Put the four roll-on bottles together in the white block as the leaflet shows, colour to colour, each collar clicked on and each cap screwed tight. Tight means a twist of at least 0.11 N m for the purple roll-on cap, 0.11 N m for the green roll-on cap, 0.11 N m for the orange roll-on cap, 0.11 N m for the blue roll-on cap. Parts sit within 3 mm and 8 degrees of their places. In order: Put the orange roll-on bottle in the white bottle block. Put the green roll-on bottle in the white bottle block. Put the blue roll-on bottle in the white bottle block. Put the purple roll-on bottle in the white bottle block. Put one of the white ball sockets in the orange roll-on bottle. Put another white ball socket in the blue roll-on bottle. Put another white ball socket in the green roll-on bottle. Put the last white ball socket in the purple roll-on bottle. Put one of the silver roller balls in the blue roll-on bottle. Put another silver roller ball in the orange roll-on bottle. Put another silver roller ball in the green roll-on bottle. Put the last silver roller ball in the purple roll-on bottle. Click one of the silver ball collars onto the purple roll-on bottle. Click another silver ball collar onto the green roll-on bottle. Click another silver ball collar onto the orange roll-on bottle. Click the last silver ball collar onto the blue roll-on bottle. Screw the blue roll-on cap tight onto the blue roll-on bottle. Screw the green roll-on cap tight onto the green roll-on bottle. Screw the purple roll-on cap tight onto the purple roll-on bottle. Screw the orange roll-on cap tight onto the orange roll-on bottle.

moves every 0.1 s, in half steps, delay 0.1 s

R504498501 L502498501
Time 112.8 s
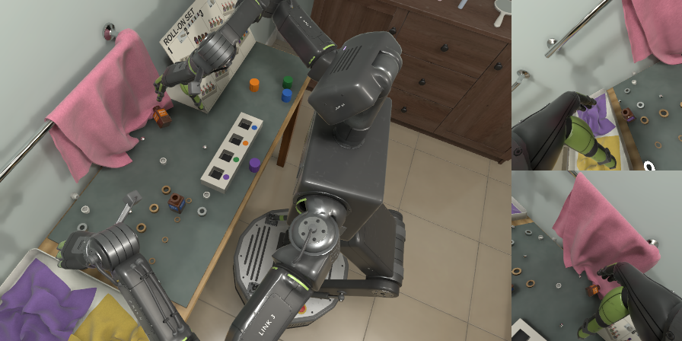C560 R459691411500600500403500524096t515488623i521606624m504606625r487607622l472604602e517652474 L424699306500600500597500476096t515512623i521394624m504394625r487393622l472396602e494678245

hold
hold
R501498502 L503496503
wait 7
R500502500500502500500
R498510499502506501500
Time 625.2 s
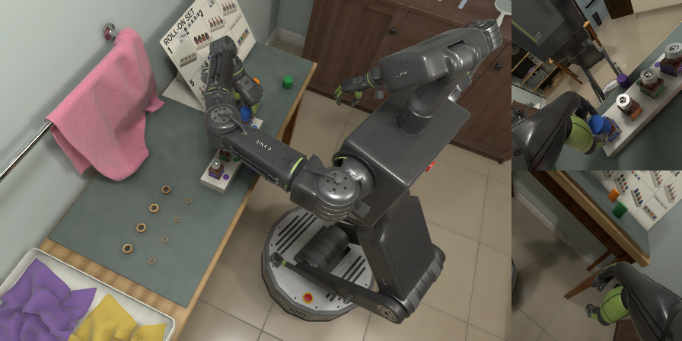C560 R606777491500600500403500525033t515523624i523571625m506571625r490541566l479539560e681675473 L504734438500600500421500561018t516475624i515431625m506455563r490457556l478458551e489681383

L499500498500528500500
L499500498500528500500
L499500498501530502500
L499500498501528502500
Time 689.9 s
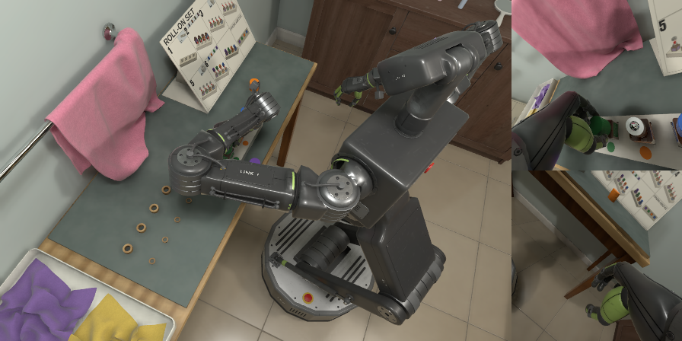C560 R606777491500600500403500525033t515523624i523571625m506571625r490541566l479539560e681676473 L490734406500600500600500509019t515477625i515429626m506456574r490460566l479461560e473671346

Lt500496499i501507499m500500499l500500499
Lt500492498i501513497m500500497r500500497l500500498
Lt501488497i502515496l500500497
Lt501488497m500500497l501500497
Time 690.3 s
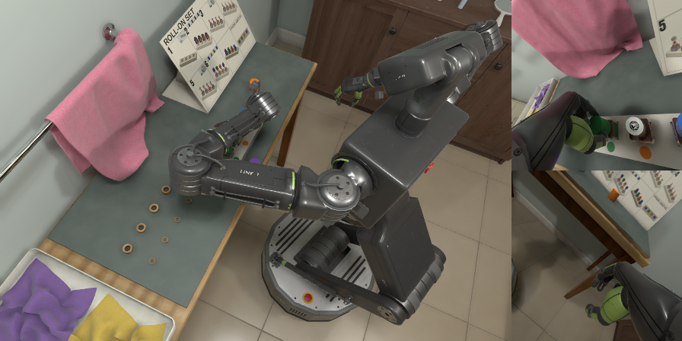C560 R606777491500600500403500525033t515523624i523571625m506571625r490541566l479539560e681676473 L490734406500600500600500509018t515476624i515431625m507456572r490460564l479461559e473671346

Lt501486497i502514497m500500497r500500497
Lm500500497l501499497
Lm500500497r500500497
L499498496m500500497r500500497l500500498
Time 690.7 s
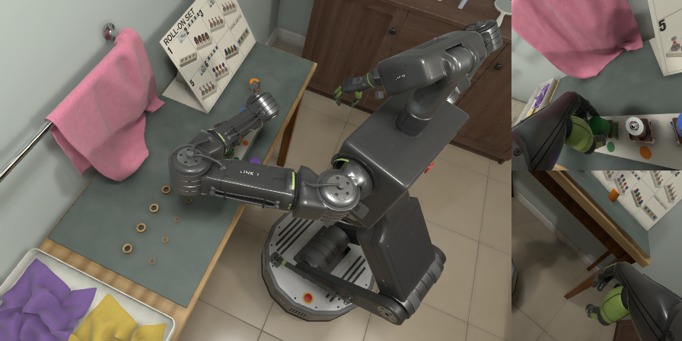C560 R606777491500600500403500525033t515523624i523571625m506571625r490541566l479539560e681676473 L490734406500600500600500509017t516476624i516431625m507456569r490460561l480461555e473671346

Li502515496m500500497l500500498
Lm500500497r500499497l500500498
Lm500500497
hold
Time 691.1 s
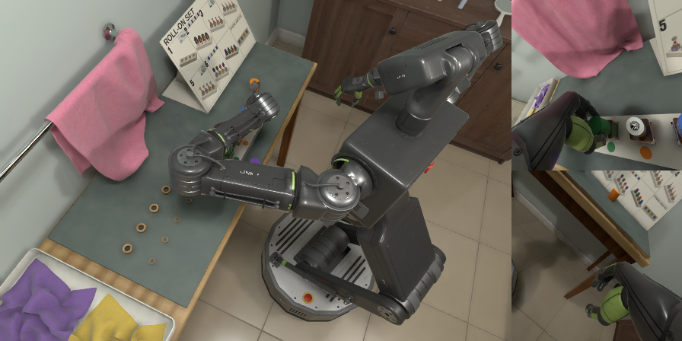C560 R606777491500600500403500525033t515523624i523571625m506571625r490541566l479539560e681676473 L490734405500600500600500509017t516476624i516431625m507456565r491459558l479460553e473671346

L501498498500508500500i501514496m500499498r499499499l500499499
L501500498500524500500
L501500496500536500500
L499500496500538500500r500499499l500499499
